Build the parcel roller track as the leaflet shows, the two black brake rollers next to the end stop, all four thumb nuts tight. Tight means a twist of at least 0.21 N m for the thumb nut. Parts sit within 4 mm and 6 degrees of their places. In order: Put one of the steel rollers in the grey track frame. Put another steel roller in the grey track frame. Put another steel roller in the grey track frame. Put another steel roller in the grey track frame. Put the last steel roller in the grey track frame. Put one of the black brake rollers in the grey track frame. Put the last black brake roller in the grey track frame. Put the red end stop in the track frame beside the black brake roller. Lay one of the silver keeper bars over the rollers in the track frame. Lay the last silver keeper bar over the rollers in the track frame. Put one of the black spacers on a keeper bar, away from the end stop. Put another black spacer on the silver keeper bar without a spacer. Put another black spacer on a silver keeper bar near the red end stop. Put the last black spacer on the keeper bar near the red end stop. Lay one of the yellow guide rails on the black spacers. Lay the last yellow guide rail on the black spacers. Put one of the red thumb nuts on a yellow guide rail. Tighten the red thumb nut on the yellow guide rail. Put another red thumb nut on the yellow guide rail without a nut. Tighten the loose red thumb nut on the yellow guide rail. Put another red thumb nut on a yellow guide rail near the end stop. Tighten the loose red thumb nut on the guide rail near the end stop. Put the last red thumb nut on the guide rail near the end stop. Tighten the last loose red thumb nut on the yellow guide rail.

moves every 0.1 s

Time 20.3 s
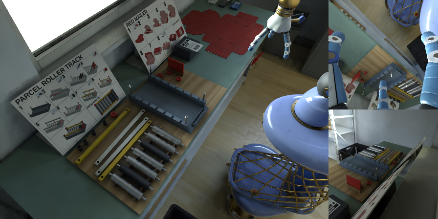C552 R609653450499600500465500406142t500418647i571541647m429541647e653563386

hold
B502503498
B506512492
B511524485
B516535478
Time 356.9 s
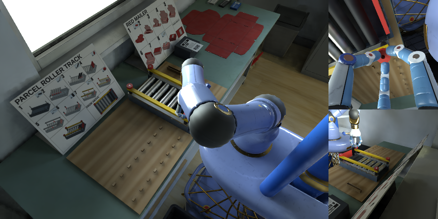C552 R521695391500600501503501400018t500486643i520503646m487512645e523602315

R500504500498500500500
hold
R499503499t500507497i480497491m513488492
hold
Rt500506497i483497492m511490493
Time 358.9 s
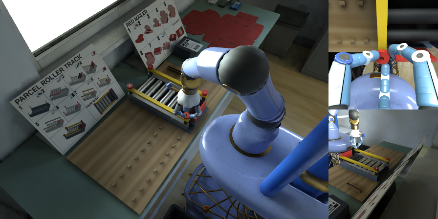C552 R521695392500600500585501552028t500483641i525506646m483516645e537580332

R500504498500440500500t500488506
R501504498500440500500
R501504498500440500500t500487506
R501504498500440499500e512490522
R501504499500441499500t500487506e510492520
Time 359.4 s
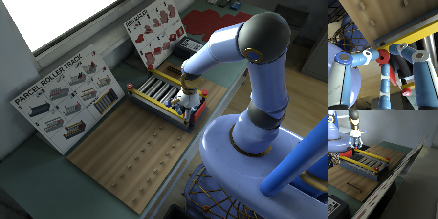C552 R521695391500600500494500600029t500482642i525506646m483516645e547570346

R501504499500441500500t500487506e510493519
R501503500500441501500t500494503i501502500m499500500
R500500500500441500500t500507498
R500500500500441500500t500507497i500504500m497499500
R500500500500441500500t500503498i499504500m496498501
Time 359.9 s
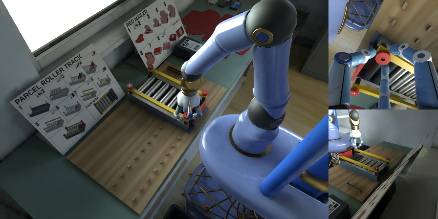C552 R521696391500600500409500542033t500477646i525509646m481515645e553568355

R501499500500442500500t500498500i498504500
R500499500500442500500i499503500m497499501
R500500501499442500500t500498501
R500500501499442500500e501499506
R500500500499442500500i500501500
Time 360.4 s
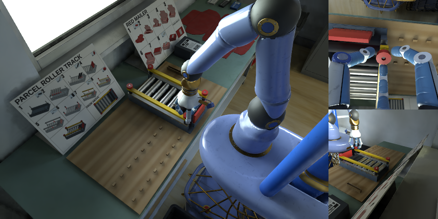C552 R521696391500600500420500440037t500473646i524512646m478513646e556566361

R500500500500441500500
R500500501500443500500
R500500500500461500500
R500500500500484500500
hold
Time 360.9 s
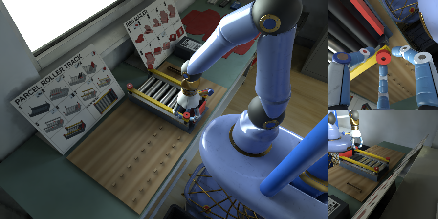C552 R521696391500600500475500403037t500473646i523513646m477513646e557566363

hold
Rt500501500i499500500m501499500
R500500500500503500500t500505500i496498500m504498500
R501500500500508500500
R501500500500513500500t500505500i496498500m504498500
R500500500500524500500t500504500i496498500m504497500
